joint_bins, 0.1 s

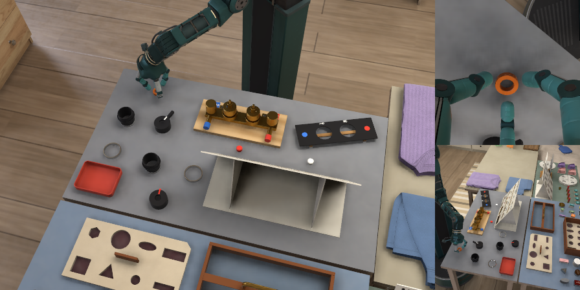R joints 1 -8 94 -32 -61 -123, 375 -57 26, 0 0 -100, -67 74 0, 42, tips 0 -30 153, 25 15 153, -25 15 152. Torso joints 838. Base. Camera 807 928 1321, -30 -43 -85, -79 61 -3

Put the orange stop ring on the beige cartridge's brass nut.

128 128 126 127 130 129 74 128 128 128 128 128 128 128 128 128 128 128 128 128
